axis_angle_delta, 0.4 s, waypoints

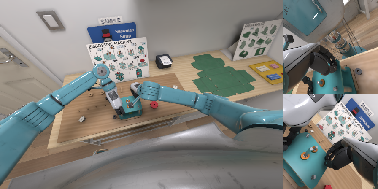R 411 -58 132, 5 2 -100, 98 21 5, 18, tips 14 30 124, 24 63 125, 6 63 124. L 345 54 132, -5 -3 -100, 93 37 -6, 18, tips 15 -30 124, 24 -63 125, 6 -63 124. Base. Camera 112 -17 623, 52 -13 -85, -24 -97 0

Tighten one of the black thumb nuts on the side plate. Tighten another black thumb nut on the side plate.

right position: 0.0 -0.1 0.1; rotation: -0.09 -0.03 -1.00 8.7; gripper: 0.3; thumb: 0.3 1.3 -0.4; index: -0.1 -0.7 -0.2; middle: 0.0 -0.5 -0.2
left position: -0.1 0.0 0.0; rotation: 0.05 0.00 -1.00 8.2; gripper: 0.3; thumb: 0.1 -1.4 -0.4; index: -0.2 0.7 -0.2; middle: 0.0 0.3 -0.1
base: 0.0 0.0 0.0
